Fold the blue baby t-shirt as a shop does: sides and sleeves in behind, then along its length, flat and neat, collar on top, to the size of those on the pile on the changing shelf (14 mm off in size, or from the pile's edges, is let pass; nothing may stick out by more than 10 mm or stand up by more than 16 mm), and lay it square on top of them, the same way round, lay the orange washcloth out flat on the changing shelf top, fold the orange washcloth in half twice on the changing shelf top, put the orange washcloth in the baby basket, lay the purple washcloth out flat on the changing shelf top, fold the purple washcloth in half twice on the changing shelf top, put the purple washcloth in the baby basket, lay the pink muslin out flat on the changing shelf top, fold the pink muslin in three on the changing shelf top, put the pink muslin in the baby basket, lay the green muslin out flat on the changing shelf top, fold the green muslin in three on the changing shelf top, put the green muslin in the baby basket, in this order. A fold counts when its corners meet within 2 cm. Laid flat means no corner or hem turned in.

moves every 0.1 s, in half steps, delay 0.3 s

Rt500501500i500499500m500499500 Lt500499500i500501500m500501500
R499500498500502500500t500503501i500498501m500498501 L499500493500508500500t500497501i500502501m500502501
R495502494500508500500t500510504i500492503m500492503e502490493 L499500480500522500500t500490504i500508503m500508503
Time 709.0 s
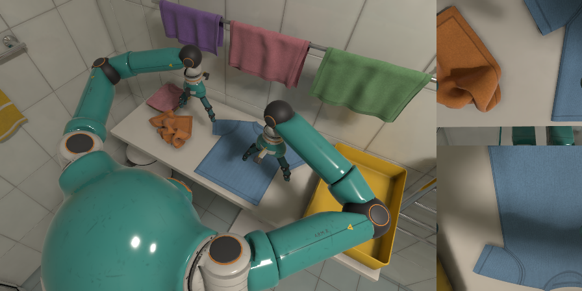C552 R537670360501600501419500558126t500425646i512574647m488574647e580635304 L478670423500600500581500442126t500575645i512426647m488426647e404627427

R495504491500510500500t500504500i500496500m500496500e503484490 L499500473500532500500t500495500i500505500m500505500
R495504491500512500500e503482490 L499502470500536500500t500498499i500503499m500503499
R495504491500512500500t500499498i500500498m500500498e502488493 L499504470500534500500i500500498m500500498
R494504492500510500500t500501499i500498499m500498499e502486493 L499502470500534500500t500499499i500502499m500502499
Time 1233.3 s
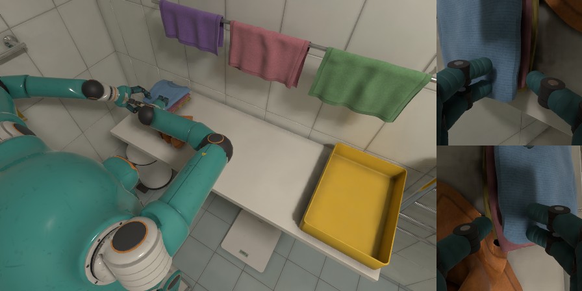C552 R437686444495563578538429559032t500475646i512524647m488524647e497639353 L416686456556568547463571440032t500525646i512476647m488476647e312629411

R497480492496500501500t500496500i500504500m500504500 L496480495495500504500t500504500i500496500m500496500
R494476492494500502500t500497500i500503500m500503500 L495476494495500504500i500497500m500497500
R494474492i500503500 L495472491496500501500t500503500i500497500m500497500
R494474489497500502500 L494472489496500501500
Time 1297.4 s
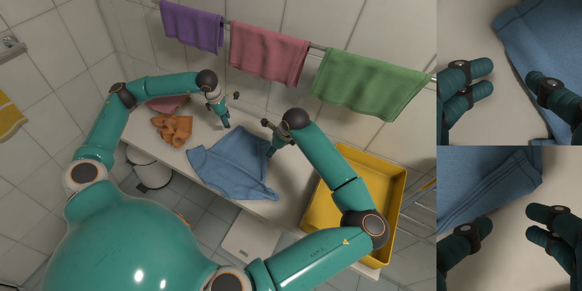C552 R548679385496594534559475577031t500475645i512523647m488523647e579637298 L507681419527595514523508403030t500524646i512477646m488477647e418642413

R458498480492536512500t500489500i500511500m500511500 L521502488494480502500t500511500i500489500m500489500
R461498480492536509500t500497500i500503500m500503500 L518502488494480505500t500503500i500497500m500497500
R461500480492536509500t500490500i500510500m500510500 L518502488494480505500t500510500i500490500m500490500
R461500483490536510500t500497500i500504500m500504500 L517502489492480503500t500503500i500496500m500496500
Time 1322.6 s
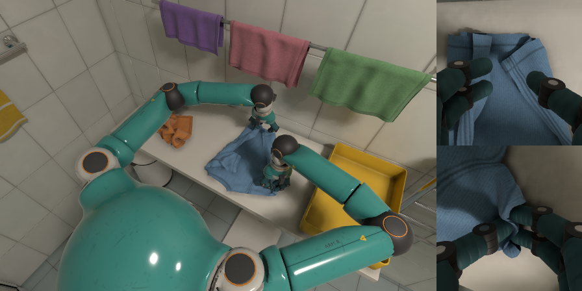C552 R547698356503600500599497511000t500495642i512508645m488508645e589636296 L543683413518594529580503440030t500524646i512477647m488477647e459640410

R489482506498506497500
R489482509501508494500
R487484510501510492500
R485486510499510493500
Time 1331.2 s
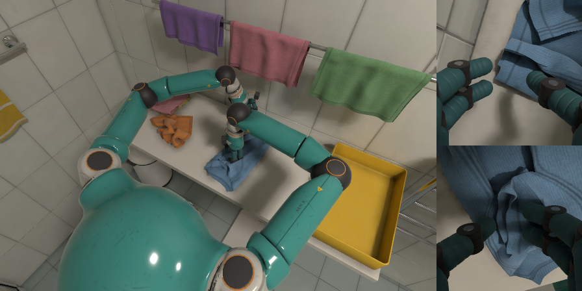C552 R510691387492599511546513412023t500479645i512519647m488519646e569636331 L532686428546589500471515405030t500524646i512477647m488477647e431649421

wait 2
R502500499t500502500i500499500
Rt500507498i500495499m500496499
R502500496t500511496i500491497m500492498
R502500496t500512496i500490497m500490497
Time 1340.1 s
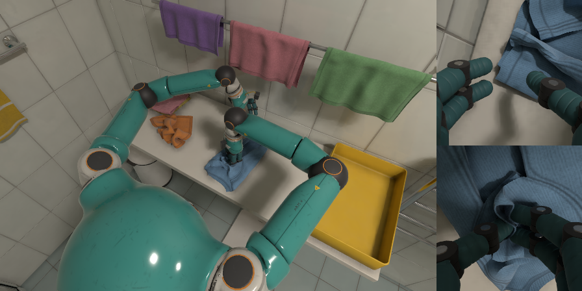C552 R511696386497600508546508412000t500495643i512507645m488507646e568637332 L532686428546589500471515405030t500524646i512477647m488477647e431649421

R494480502499500498500
R497488502
R498496501m500492497
hold
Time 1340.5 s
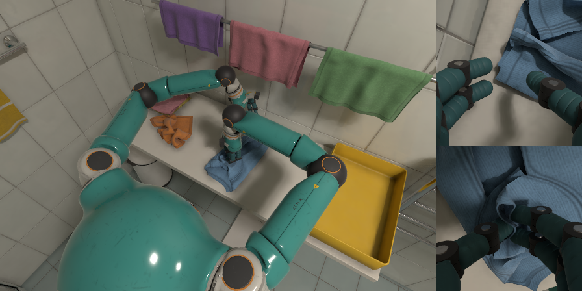C552 R509692386498600507546508412000t500495643i512507645m488507646e566635333 L532686428546589500471515405030t500524646i512477647m488477647e431649421

hold
hold
R494502505500496500500
R488502507502494499500
R483502508502494499500
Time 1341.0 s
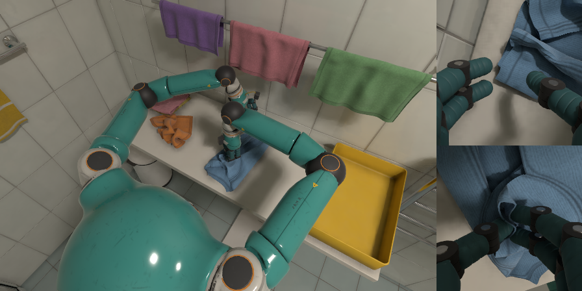C552 R509691386498600507546507412000t500495643i512507645m488507646e566635333 L532686428546589500471515405030t500524646i512477647m488477647e431649421

R483502508500494500500
R486502508500494500500
R488500507500494500500
R491500505
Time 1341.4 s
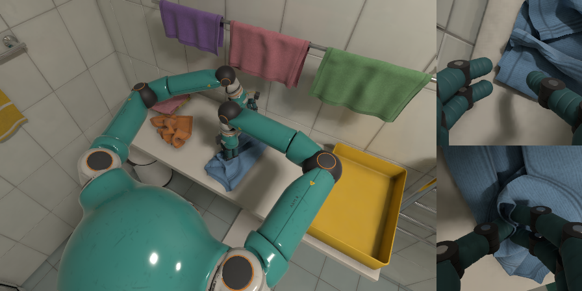C552 R506691388498600507550507414000t500495643i512507645m488507646e563635336 L532686428546589500471515405030t500524646i512477647m488477647e431649421

hold
hold
hold
hold
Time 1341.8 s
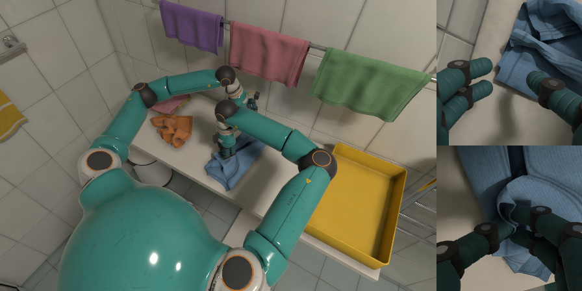C552 R504692389498600507553507415000t500495643i512507645m488507646e562635337 L532686428546589500471515405030t500524646i512477647m488477647e431649421

R498500501
R498500501501500502500t500504498i500495498m500496498
R498500504t500496501i500502500m500503500
R497500505502500503500t500492502i500505501m500506501
R493500508t500486502i500511501m500511501
R493500508502500503500t500492501i500506501m500506501
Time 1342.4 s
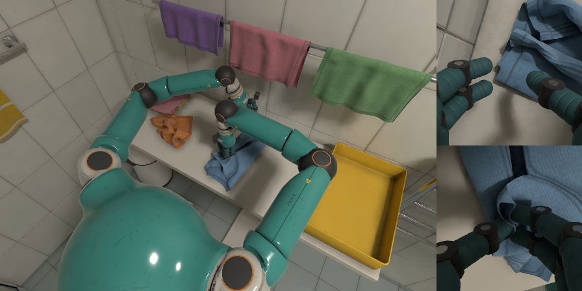C552 R504692389497600508552508415000t500494644i512507646m488507646e562635337 L532686428546589500471515405030t500524646i512477647m488477647e431649421

R490500510501498504500t500492500i500507500m500507500
R487500513502498506500t500497500i500504500m500504500
R482500517502498506500t500496500i500505500m500505500
R482500517502496506500t500496500i500504500m500504500
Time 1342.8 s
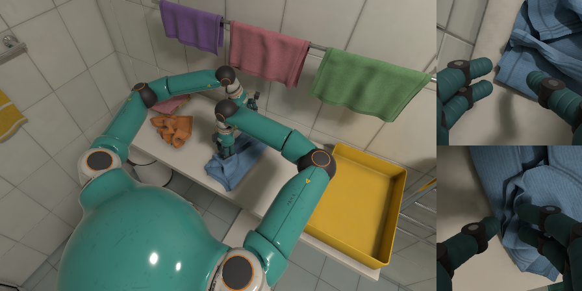C552 R502692391495599509553510416017t500482645i512516647m488516647e561636337 L532686428546589500471515405030t500524646i512477647m488477647e431649421

R487500516502496506500t500497500
R492498512502496506500t500498500i500502500m500502500
R498486507505492506500
R502472503508486507500t500499500i500501500m500501500
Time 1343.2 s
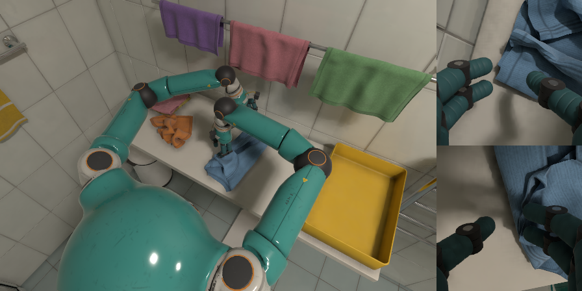C552 R499691395491599510554514417026t500478645i512521646m488521647e560637339 L532686428546589500471515405030t500524646i512477647m488477647e431649421

R505462503508484507500i500501500m500501500
R510460503508484504500 L500500500500502500500
R518468503511476501500
R527476502514470499500t500499500i500501500m500501500 L500500500500504500500t500499500
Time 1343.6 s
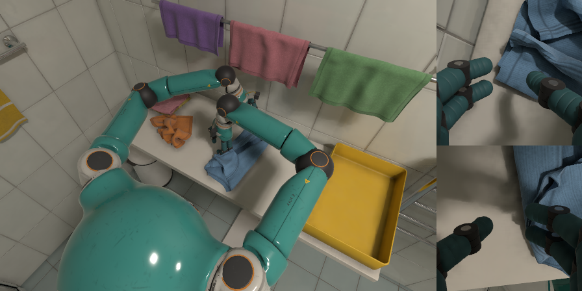C552 R499686396484598513560520423029t500476645i512522647m488522647e561637337 L532686428546589500471515405030t500524646i512477647m488477647e431649421

R542484498516466498500 L502502499500506500500
R553486496516466498500 L502502499502506499500
R562488497515466496500e542496456 L503502500502506499500
R564488497516466495500e541500455 L501502502502506499500i500501500m500501500
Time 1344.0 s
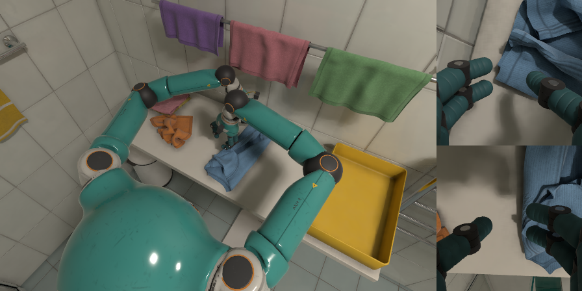C552 R503681397482597518573526437030t500476645i512523647m488523647e565636334 L532686429546589499469515406030t500524646i512477647m488477647e431649421

R561492500517466496500e538512457 L503502500500506500500
R555496505516466498500e531512462 L503502500500506500500
R550500509515468493500e522508473 L503502500503506500500
R544500511515470490500 L500502500503504500500
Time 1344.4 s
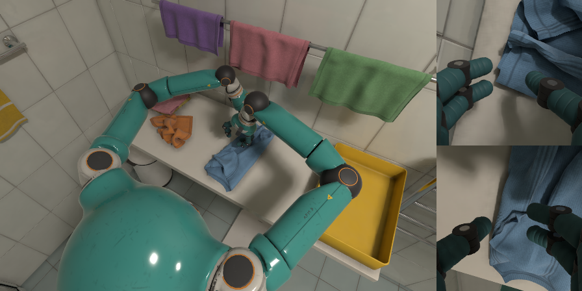C552 R516678396479595525587529461031t500475645i512523647m488524647e573636326 L532686428547588498465516408029t500523646i512477647m488478647e431649421

R542502510514472489500 L500502500501504502500
R541504513514472489500 L501502502501504502500
R541506513514472489500 L501502502502504499500
R541506516514470489500 L500502500502504499500t500499500
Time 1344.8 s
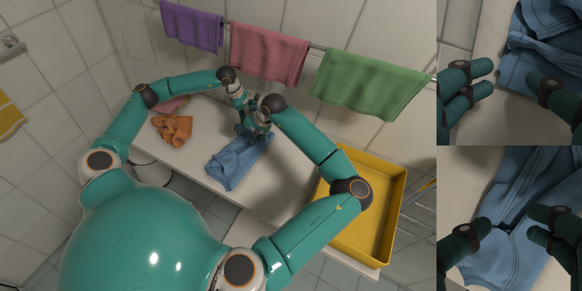C552 R527678398477593529595528486031t500475645i512524647m488524647e578638319 L533687428547588497461517409028t500523646i512478647m488478647e432649421

R537504517516470488500 L500502500501504502500
R533506519517472489500 L503502500501504502500
R529508520515472490500 L503504500500504500500
R526508523514470489500t500501500m500499500 L503504500502506499500
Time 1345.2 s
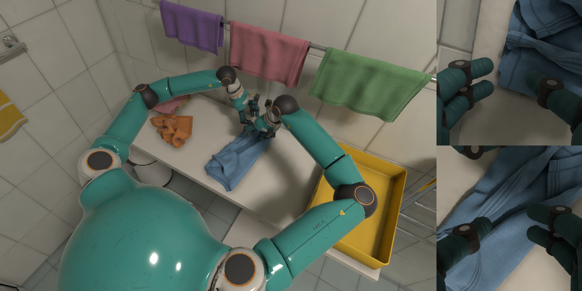C552 R536679401478591535598518513031t500475645i512524647m488524647e581641316 L533687429546589496458518411028t500523646i512478647m488478647e433650421

R520508525513470487500i500499500
R517508525510472487500 L500502500500504500500
R517510525509474485500t500501500m500499500 L503504500498504501500
R517514525509474485500 L503504500498504501500i500501500
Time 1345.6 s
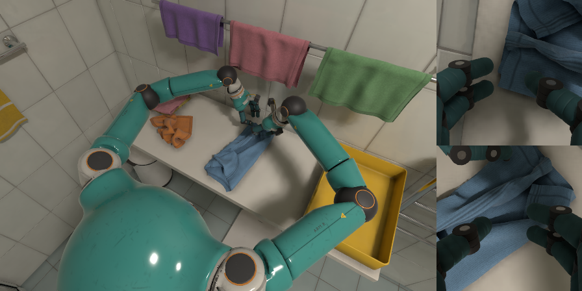C552 R541681405478590538594510533031t500476645i512523647m488523647e582643315 L534688429546589496455519413027t500522646i512478647m488478647e433650421

R517516525510474487500i500499500 L503502500500506500500
R517516525508474488500m500499500 L503502500500504500500
R514518524507472487500t500501500i500499500 L503504500498504501500
R514520524509472485500 L503504500498504501500
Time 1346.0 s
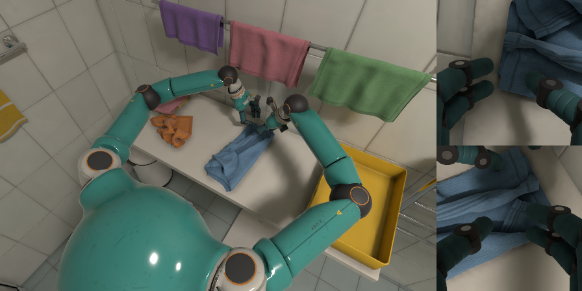C552 R546684411479589540585496553029t500477645i512522647m488522647e580645318 L534688429546589493452518414027t500522646i512479647m488478647e434650421

R514520524510474487500t500504499i500497499m500497499 L503502500500504500500
R513520523508476488500t500501500i500499500m500499500 L503502500500504500500
R508512514507484492500 L503502500
hold
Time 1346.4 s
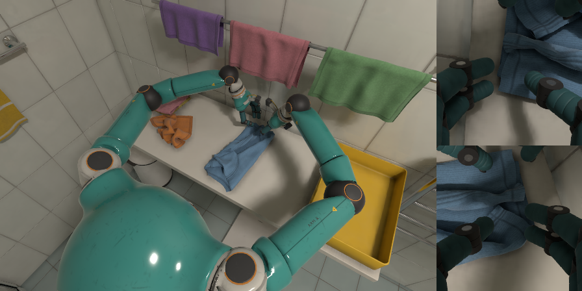C552 R549688417479589541571485569026t500478645i512521646m488521647e577647321 L535689429545589491449517416027t500522646i512479647m488478647e435651420

Rt500499500
hold
R500502500498500501500 L500502500498502501500
R504512505492498503500 L504510505494504505500
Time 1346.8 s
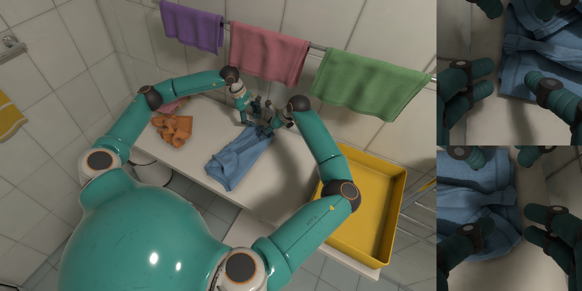C552 R550689418479589542565481574025t500479645i512521646m488521647e577648322 L535689429545589491449517416027t500522646i512479647m488478647e436651420

R507524509488494507500 L506520508491506507500
R509526511485492510500 L506524508487508510500
R506524508486492511500 L504522505487506510500
R502518503491494507500 L503518500492504506500
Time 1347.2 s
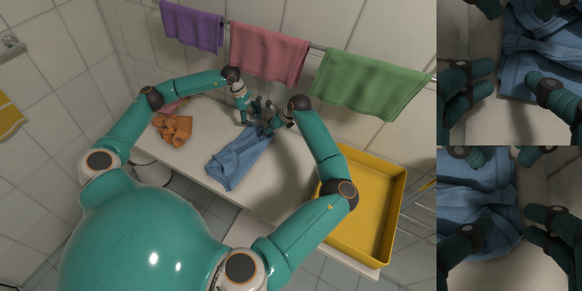C552 R550691419477589538564485575026t500478645i512521646m488521647e576649323 L535691429543590487447514417027t500522646i512479647m488478647e437651420

R500516500 L500516500
R500512500 L500512500
R500510500 L498510501
R500506500 L500506500
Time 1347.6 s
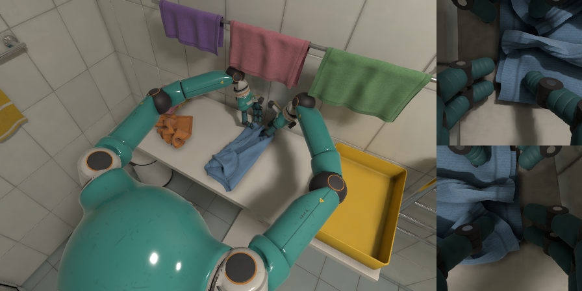C552 R551696420469591529561496579026t500478645i512521646m488521647e571651329 L536696430537591479442505418027t500522646i512479647m488478647e444653418

L500504500
hold
Lm500501500
hold
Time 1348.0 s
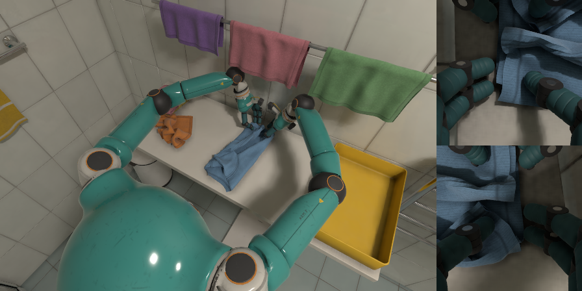C552 R551697420469591529561495579026t500478645i512521646m488521647e571652329 L536697430537591480443505418027t500522646i512479647m488478647e444653418

R500502500t500501500i500499500m500498500 Lt500498500i500501500m500502500
R499502498t500506498i500495498m500495498 L499504498t500494498i500504499m500505499
R498502497t500511496i500491497m500491497 L498504497t500490497i500507498m500508498
R498502497t500510497 Lt500488496i500510497m500510497
R498500497t500502500i500498500m500497500 L498502497t500490497i500508498m500509498
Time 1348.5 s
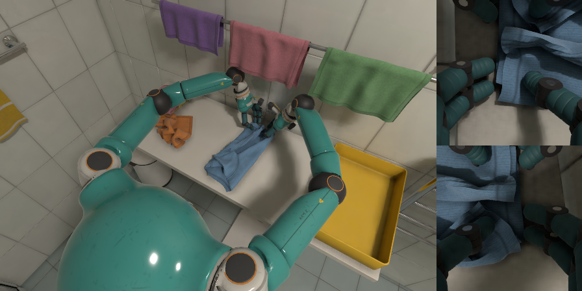C552 R551697420470591529561495579023t500480645i512519646m488520646e571652329 L536697430537591480443505418024t500520645i512480646m488479647e444653418

L498502497t500493497i500506498m500507498
R498498497t500499501i500500501m500500501 L498500497t500497500i500503500m500504500
Rm500499500 L498500497t500502502i500500501m500500501
R498500497t500501500m500498500 L498500497m500498501
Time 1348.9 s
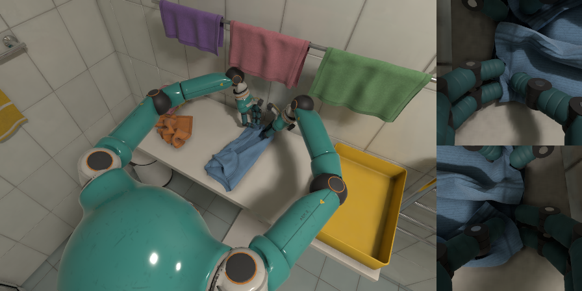C552 R551697419470591529561495579010t500487643i512514644m488514645e572652328 L535697429537591480443505418002t500508641i512489644m488489644e443654418

R498500497t500502500i500498500m500498500 L498500497m500500501
R498500497m500498500 L498502497t500500501
R498500497t500502500i500498500m500498500 L499502496t500499500i500501500
R498502497t500503500i500498500m500497500 L498502494t500498499i500502500m500502499
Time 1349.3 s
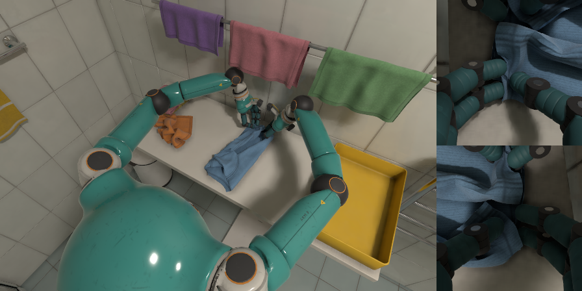C552 R550697418470591529561495579008t500487643i512513645m488512645e572652327 L535697428537591480443505418003t500509643i512489645m488489645e442654418

R498502497i500497499m500497499 Lt500497499i500503500m500504499
R498500497t500503499i500497499m500497499 L498502497t500496499i500504500m500504499
Rt500501500i500499500m500498500 Li500503499m500504499
Lt500495499i500504499m500505499
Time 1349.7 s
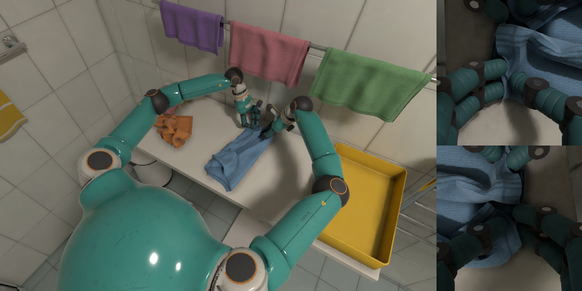C552 R550697418470591529561495579003t500490643i512511645m488510645e573652327 L535697427537591480443505418000t500508643i512491645m488490645e441654419

Ri500499500 Lt500495498i500504499m500506499
Rt500501500m500498500 Lt500494497i500505498m500506498
Ri500498500 Lm500507498
Rt500502499m500498499 Lt500494498i500504499
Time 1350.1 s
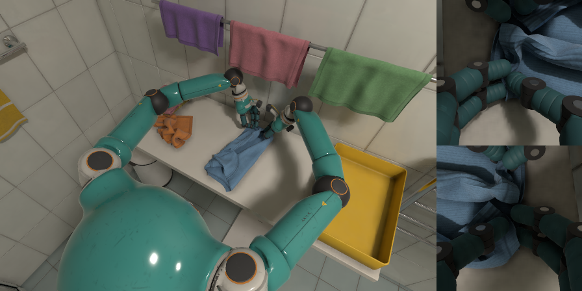C552 R550697417470591529561495579001t500491643i512509645m488509645e573652327 L534697427537591480443505418000t500505643i512495644m488492645e441654419

Ri500498500m500497499
Rt500502499i500498500
Rt500502500 Lt500494497m500508497
R500498500502500499500t500502500 L500500500502500499500t500493497i500504499
R499492498506504495500t500503499i500498499m500497499 L498494497506496495500
R498486494514508492500t500503499 L495486494513492490500
R495480491517510489500m500496499 L495480491514492489500t500495498i500502499m500507498
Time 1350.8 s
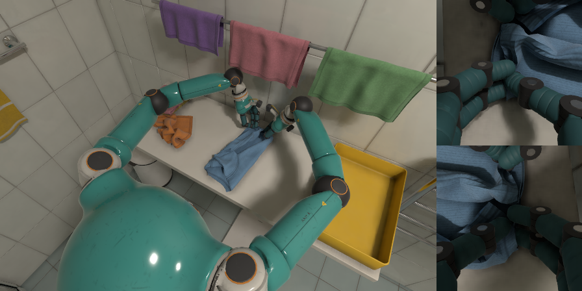C552 R550697417470591529561495579000t500493643i512506645m488507645e573652327 L534697427537591480443505418000t500504643i512497644m488492645e441654419

R493480488515508490500t500503499i500498500 L495480491514492489500t500499500i500499500m500504499
R493480491511506491500 L494480492513492490500m500503499
R493480491509506493500t500504499i500498500m500496499 L493480491509494493500t500499500
R493476491509506493500i500497499m500495498 L494478489509496493500
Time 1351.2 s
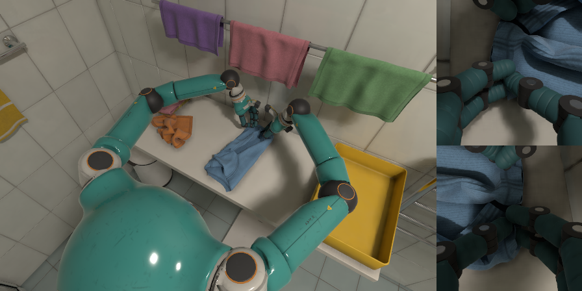C552 R549694416478589539565483574000t500494643i512505644m488506645e578650320 L533694426544589490447516416000t500504643i512497645m488493646e434653421

R491478489508504494500t500505498 L493478488509496493500
R490478487508504494500i500497499m500494498 L492476486508494494500m500504499
R490480487509504495500t500505498i500497499 L491478489506494495500
R497486492i500496499 L495486494505498496500i500501500
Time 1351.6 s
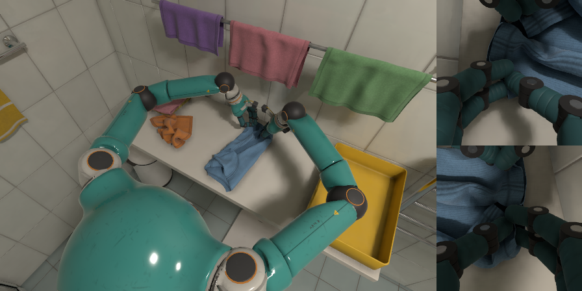C552 R548690415484587546566475571000t500495643i512505644m488506645e580648318 L532690425549587498452525416000t500505644i512496645m488493646e430652422

R499496498502502499500t500506498m500494498 Lt500498499
Rt500507497m500493497 L500502500
Ri500496498
Rt500507497i500495498m500492497
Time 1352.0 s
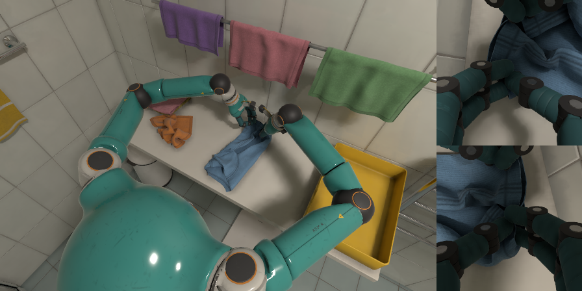C552 R546686413488585551567469567000t500495643i512504645m488506646e582646315 L531686422552585504456531416000t500505644i512496645m488494646e426650422

hold
R495494494t500508497 L495494494502500499500
R486484483503502498500t500508496i500494498m500491496e505484491 L488484484503498498500
R481476477505502496500t500509496e507478487 L481476477505496496500
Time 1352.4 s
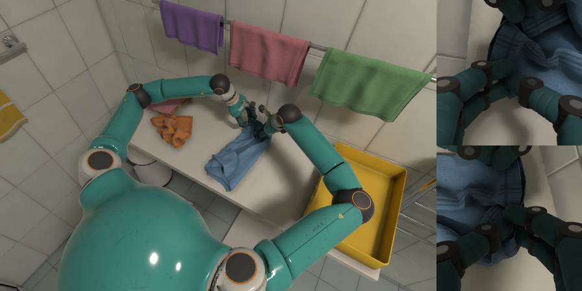C552 R546686413489585551567469567000t500495644i512503645m488506646e581646315 L531686422552585504456531416000t500505644i512496645m488494646e426650422

R480476472505502496500 L479474473
R480480472503502498500 L479478473503498498500
R479482473503502498500i500494497m500490496 L480482472505498496500
R478482472503502498500 L478484472
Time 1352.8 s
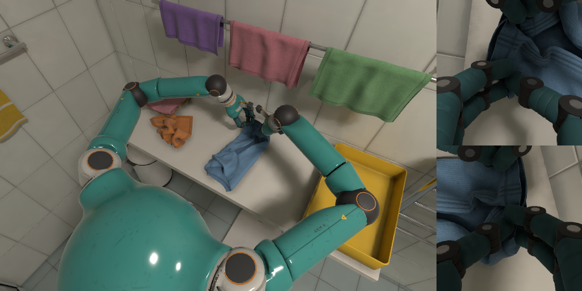C552 R542682408491584554568465565000t500496644i512503645m488506646e583643312 L527681418554584507458534416000t500505644i512496645m488494646e422648423

R478484472 L478484472
R476486470 L478484472
R475486469 L477486467
R476488470 L477490467
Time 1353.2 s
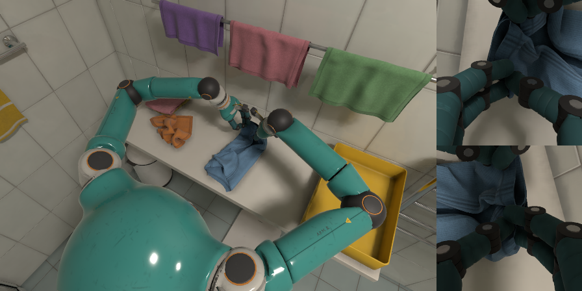C552 R538678402494583556568463563000t500496644i512503645m488505646e584641310 L522678412555583510460537416000t500505644i512496645m488494646e418646423

R476492470 L476492470
R476496470 L478496472
R478498472498498501500 L479500473498500501500
R480502475497498502500 L480502475
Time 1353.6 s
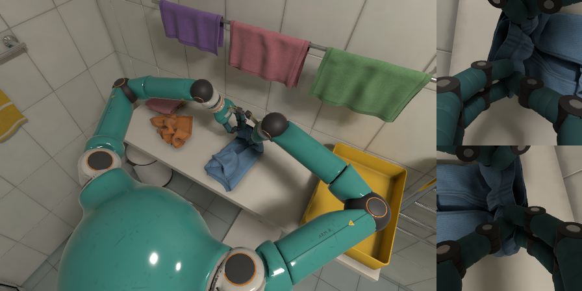C552 R533675396494583556568463563000t500496644i512503645m488505646e585639308 L517675406555583510460537416000t500505644i512496645m488494646e415644423

R481504477 L482502474498502501500
R483504475 L483502475497502502500
R483502475498498501500 L481504477e489488499
R481504477497498502500 L480506475e489492499
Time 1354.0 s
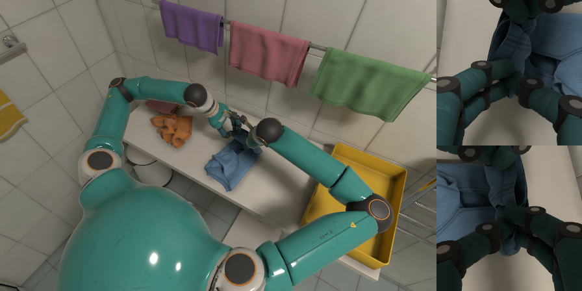C552 R528676390492583555568464564000t500496644i512503645m488505646e585639307 L513675400555583509459536416000t500505644i512496645m488494646e413644423

R480506475 L480504475498502501500
R478508472496498501500 L479508473497502502500
R478508472496498501500 L478508472495502504500
R476512470495498504500 L478512472495502504500
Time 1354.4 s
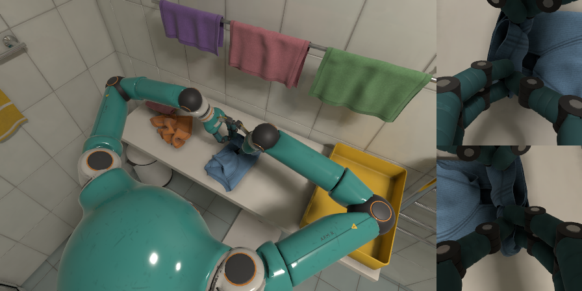C552 R524676386491584554568466565000t500496644i512503645m488505646e585638306 L509676395554584508458535416000t500505644i512496645m488494646e411642423

R476516470495498504500 L476514470495502504500
R476516470495498504500 L477518467495504504500
R476518470495496504500e502502499 L478518469495504504500
R479518471495496504500e500500497 L478518472495502504500
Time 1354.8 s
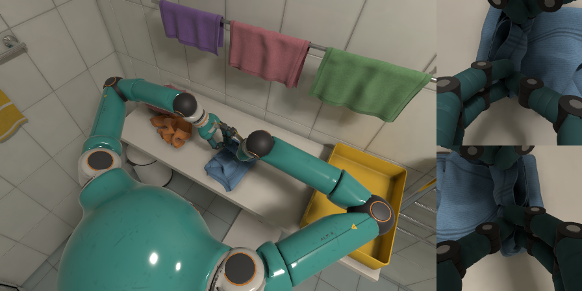C552 R519679379489585551568469567000t500496644i512503645m488505646e586639306 L503679389552585504456531416000t500505644i512496645m488494646e408643422

R480516472495498504500 L478518472495502504500
R479516473495498504500 L479516473495504504500
R479520473494496502500 L480520475494504505500
R483520475494496502500 L481518477495502504500
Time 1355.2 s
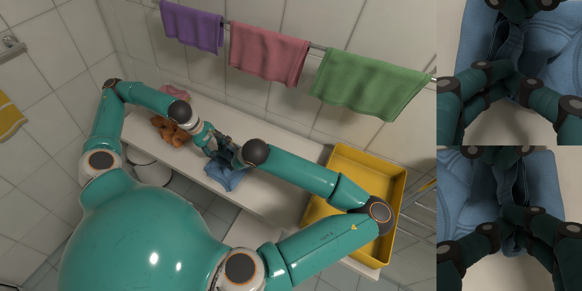C552 R514682373485586548567473569000t500496644i512503645m488505646e586640306 L498682382550587500454527416000t500505644i512496645m488494646e407644422

R483520475495498504500 L483520475495502504500
R486514483495498504500 L488514482
R493506491
L499502498
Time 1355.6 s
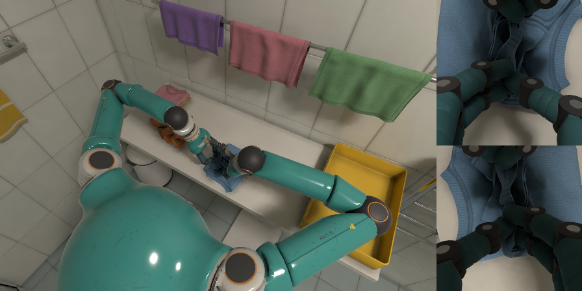C552 R510687367482588545566477571000t500496644i512503645m488505646e586642307 L494687377547588496451523416000t500505644i512496645m488494646e406646422

hold
L500500500
hold
hold
R498502497 L498500497498500501500
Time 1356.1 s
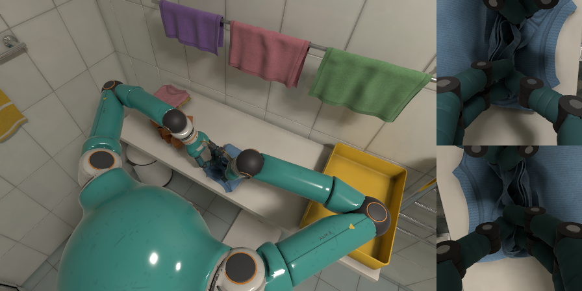C552 R509688366481588543566478572000t500496644i512503645m488505646e586643307 L493688376547588496451522416000t500505644i512496645m488494646e406646422

R495502494498500501500 L495502494498502501500
R494502492 L494504489498502501500e506528501
R494502492498498501500 L494504489498502501500e513568500
R494504492498498501500 L495504491497502502500e526600494
R494504492497498502500 L495504494e533606487
R495502494 L495502497t500496498i500502499m500504498e521570488
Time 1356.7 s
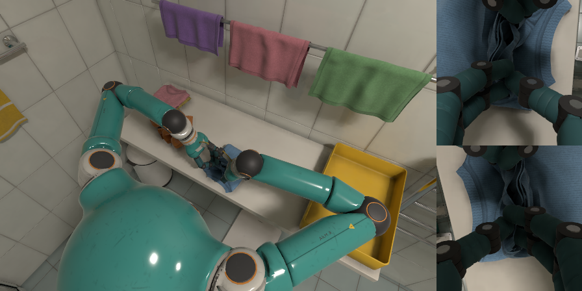C552 R508688365481588543566479572000t500496644i512503645m488505646e586643307 L493688374546588494450521416000t500505644i512496645m488494646e406649422

Lt500495498i500503499m500505498e511526494
L500500500500500500500t500497498i500502499
Lt500498499i500501500m500503499
hold
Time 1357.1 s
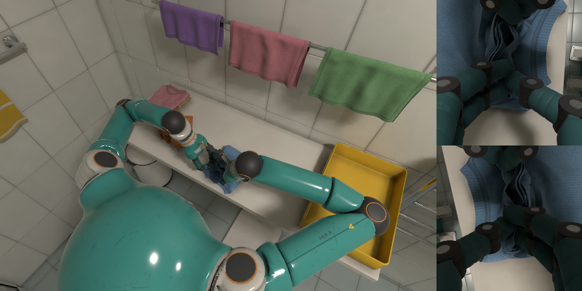C552 R507689363479589541565481574000t500496644i512503645m488505646e586643307 L491688373545589492449519416000t500504644i512496645m488494646e411668420

R500502500497500500500t500505497i500497498m500494497 L500502500500500503500t500501500i500499500m500501499
R500502500493498501500t500498500i500503500m500501499 L500502500498502507500t500505501i500495501m500497500
R501504502493496501500t500489501i500511501m500509500 L502504499496504508500t500511502i500490501m500492501
R501504502493496501500t500492502i500507502m500506501 L502504499496504508500t500508502i500493501m500494501
